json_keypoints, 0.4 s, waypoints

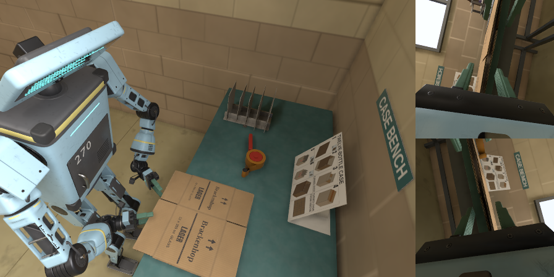R 289 -50 3, 91 41 1, 0 -3 100, 45. L 284 84 11, 80 -60 0, 0 -1 -100, 45. Base. Camera 616 -504 1070, -12 69 -72, 98 21 4
{"right": {"points": [180.2, -99.9, 2.5, 289.3, -49.2, -29.2, 289.6, -51.0, 35.8]}, "left": {"points": [188.4, 155.6, 10.7, 284.4, 83.5, -21.6, 284.4, 83.9, 43.9]}, "base": [0.0, 0.0, 0.000]}

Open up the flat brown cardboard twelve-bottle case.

{"right": {"points": [179.5, -99.6, 2.4, 288.4, -48.9, -29.5, 288.8, -50.6, 35.5]}, "left": {"points": [214.2, 153.6, 10.5, 309.6, 80.6, -21.8, 309.6, 81.0, 43.7]}}
